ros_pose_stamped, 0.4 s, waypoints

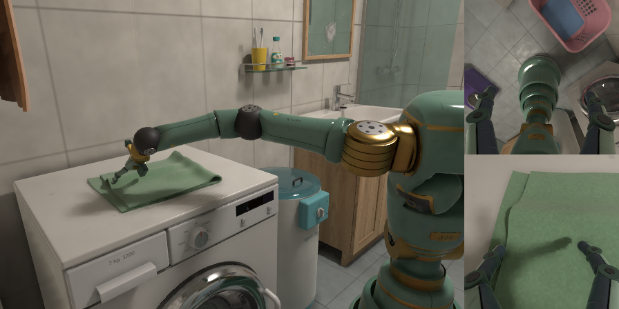R -90 -748 887, -45 -54 -71, -77 64 0, 72, tips 0 -42 96, 0 41 97. L 358 -3 956, 0 0 -100, 0 -100 0, 83, tips 0 50 96, 0 -49 97. Camera 711 -394 1204, -95 -8 -30, -7 100 -3
right_pose: {position: {x: -0.0905, y: -0.7478, z: 0.8871}, orientation: {x: 0.394, y: -0.837, z: 0.163, w: 0.344}}
right_gripper: {position: 0.0716}
right_thumb: {thumb_x: 0.0000, thumb_y: -0.0418, thumb_z: 0.0964}
right_index: {index_x: 0.0000, index_y: 0.0407, index_z: 0.0967}
left_pose: {position: {x: 0.3578, y: -0.0032, z: 0.9564}, orientation: {x: -1.000, y: 0.000, z: 0.001, w: 0.001}}
left_gripper: {position: 0.0832}
left_thumb: {thumb_x: 0.0000, thumb_y: 0.0497, thumb_z: 0.0964}
left_index: {index_x: 0.0000, index_y: -0.0493, index_z: 0.0967}

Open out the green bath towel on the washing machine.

right_pose: {position: {x: -0.0911, y: -0.7479, z: 0.8791}, orientation: {x: 0.394, y: -0.837, z: 0.163, w: 0.344}}
right_gripper: {position: 0.0720}
right_thumb: {thumb_x: 0.0000, thumb_y: -0.0419, thumb_z: 0.0963}
right_index: {index_x: 0.0000, index_y: 0.0408, index_z: 0.0962}
left_pose: {position: {x: 0.3578, y: -0.0033, z: 0.9564}, orientation: {x: -1.000, y: 0.000, z: 0.001, w: 0.001}}
